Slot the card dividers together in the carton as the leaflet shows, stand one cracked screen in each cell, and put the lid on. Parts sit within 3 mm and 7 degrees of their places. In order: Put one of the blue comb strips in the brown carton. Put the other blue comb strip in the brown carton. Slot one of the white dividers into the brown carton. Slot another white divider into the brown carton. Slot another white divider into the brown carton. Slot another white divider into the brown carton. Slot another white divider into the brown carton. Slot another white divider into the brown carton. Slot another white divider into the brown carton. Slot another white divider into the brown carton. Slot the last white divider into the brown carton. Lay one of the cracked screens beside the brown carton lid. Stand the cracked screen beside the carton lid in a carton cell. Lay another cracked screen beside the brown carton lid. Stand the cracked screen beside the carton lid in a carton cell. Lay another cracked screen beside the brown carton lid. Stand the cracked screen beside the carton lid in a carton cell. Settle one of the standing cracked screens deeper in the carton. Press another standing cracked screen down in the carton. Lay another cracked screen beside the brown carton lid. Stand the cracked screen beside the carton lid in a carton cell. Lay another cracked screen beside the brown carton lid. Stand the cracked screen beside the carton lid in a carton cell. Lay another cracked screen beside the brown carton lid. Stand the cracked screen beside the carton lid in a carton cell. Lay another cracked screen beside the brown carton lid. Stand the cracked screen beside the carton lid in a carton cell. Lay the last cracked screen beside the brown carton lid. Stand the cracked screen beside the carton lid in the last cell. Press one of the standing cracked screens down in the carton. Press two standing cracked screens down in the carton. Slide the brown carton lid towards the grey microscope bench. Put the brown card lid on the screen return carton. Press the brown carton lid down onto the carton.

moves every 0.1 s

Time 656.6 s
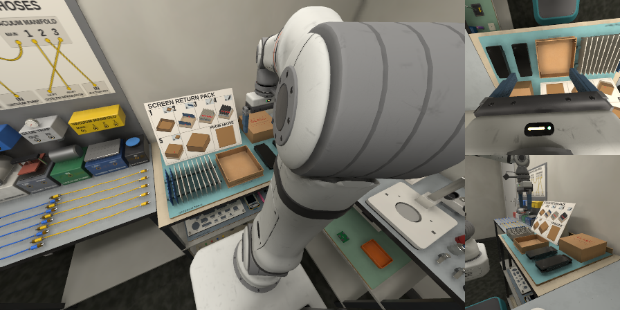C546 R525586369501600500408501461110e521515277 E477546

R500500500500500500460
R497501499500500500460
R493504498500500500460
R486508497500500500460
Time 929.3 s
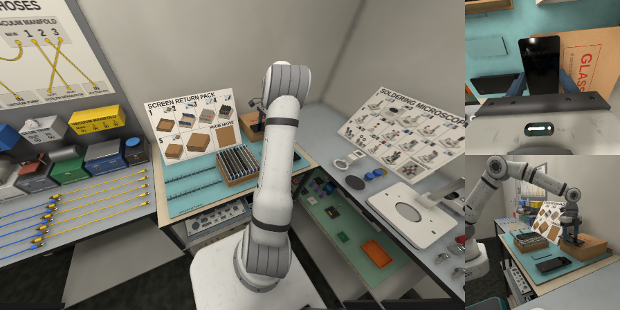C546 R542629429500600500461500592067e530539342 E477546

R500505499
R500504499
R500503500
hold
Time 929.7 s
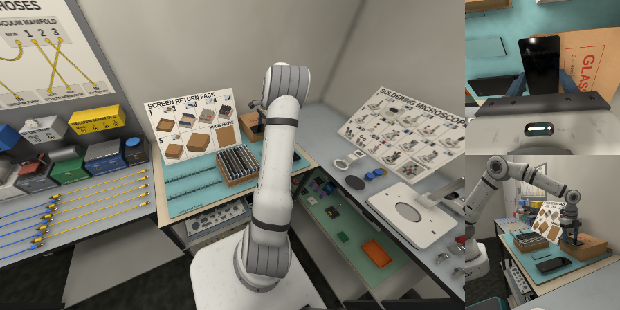C546 R542632429500600500461500592067e531539343 E477546

hold
hold
R500499499500500500514
R500499499500500500510
hold
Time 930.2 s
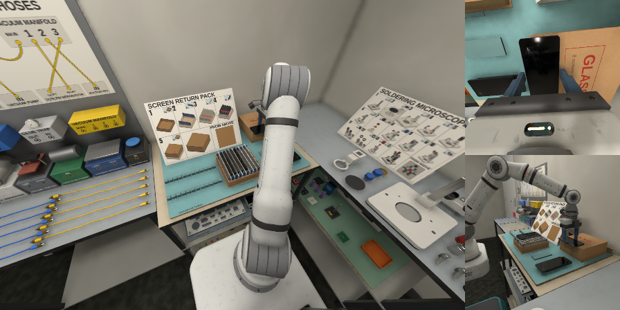C546 R542631429500600500461500592076e531539343 E477546

R500500500
hold
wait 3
R500498500501500501500
R500495500504500502500
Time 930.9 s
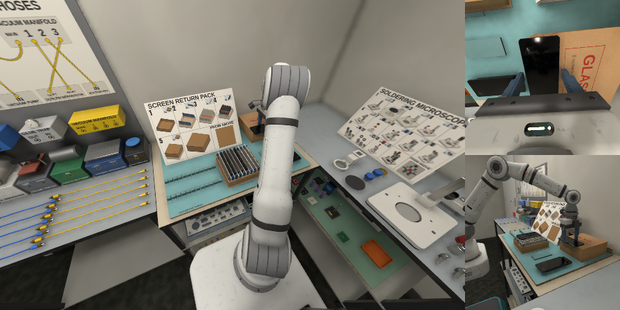C546 R542632429500600500461500592077e531539342 E477546

R500492498507500503500
R501492497510500504500
R501494496513500506500
R502496495515500507500
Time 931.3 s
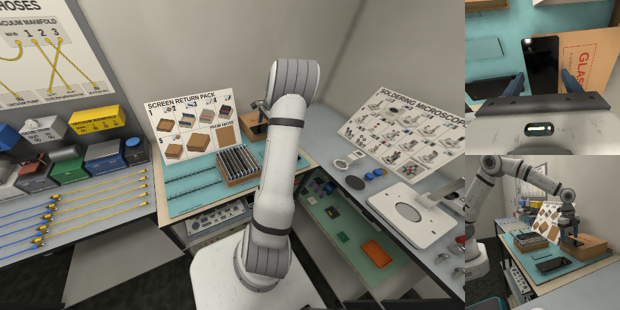C546 R542629428494599514461485591077e532534335 E477546

R502497494516500507500
R502497495516500506500
R502498495516500506500
R502499495516500507500
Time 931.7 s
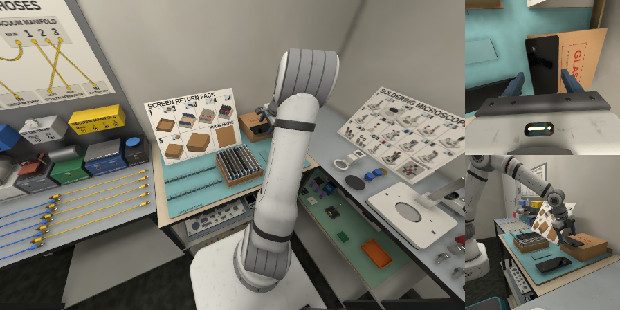C546 R543628425485592535464461585077e533528326 E477546

R502499495515500507500
R502500495515500507500
R502500495516500507500
R502501495516500507500
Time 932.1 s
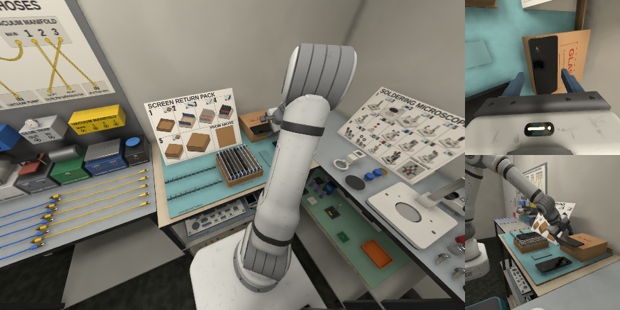C546 R544628423476580554469440574077e535526320 E477546

R502500496516500506500
R501500496516500506500
R502500497516500507500
R502501498516500507492
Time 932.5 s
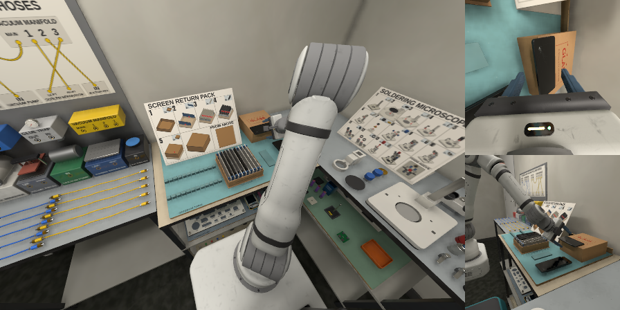C546 R544628421469564571476423559077e538525319 E477546

R502501499516500507500
R501500498517500506500
R501500498517500506500
R501501499516500507492
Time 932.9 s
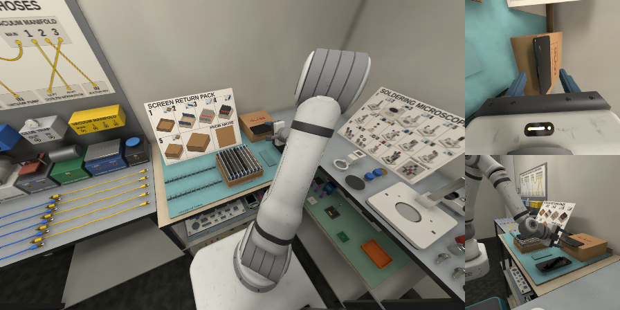C546 R545629421464543583483410539069e543528323 E477546

R500501500516500507500
R500501500516500506492
R500501500514500505500
R500501500511500505492
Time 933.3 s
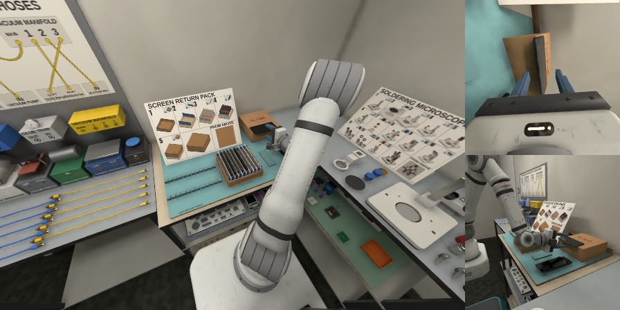C546 R545629420462521590492402519053e549534331 E477546

R499500503508500504500
R497500505505500502492
R496501508
R496501508
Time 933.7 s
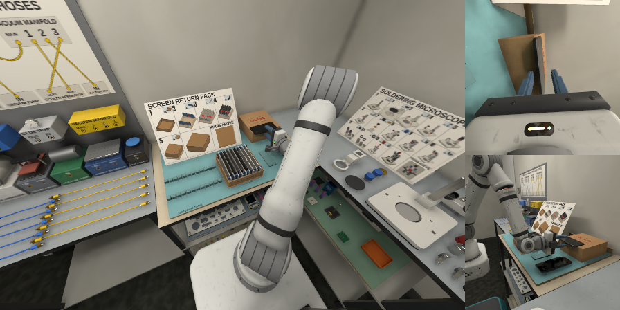C546 R545629422461512591495401511037e550538335 E477546

R498500505
hold
hold
R500500500500500501463
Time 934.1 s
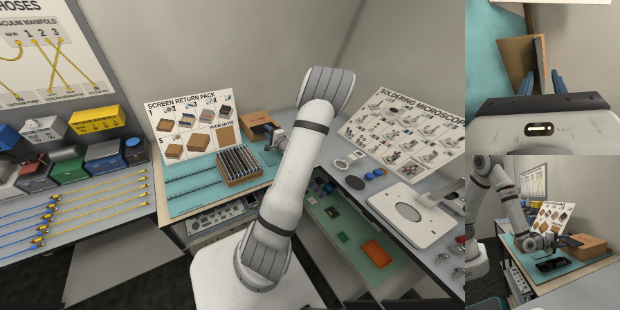C546 R544630424461512591495401511037e550538335 E477546

hold
hold
hold
hold
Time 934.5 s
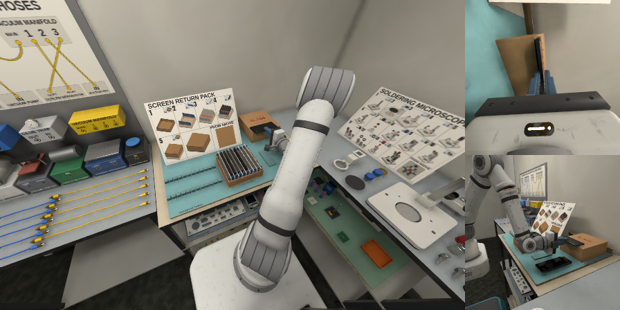C546 R544630424461512591496401511006e550538336 E477546

hold
hold
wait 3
R500497500
R500494500
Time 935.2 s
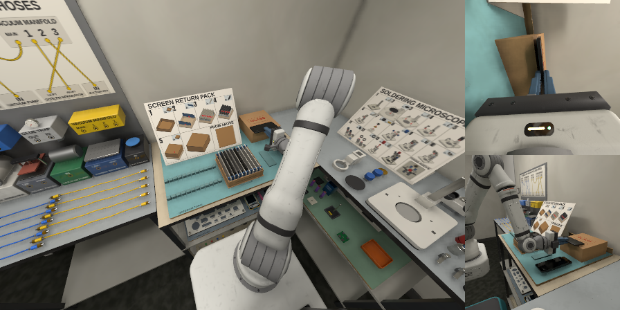C546 R544629424461512591496401511006e550538335 E477546

R500490499
R500488498
R501484498
R501481498500499499500
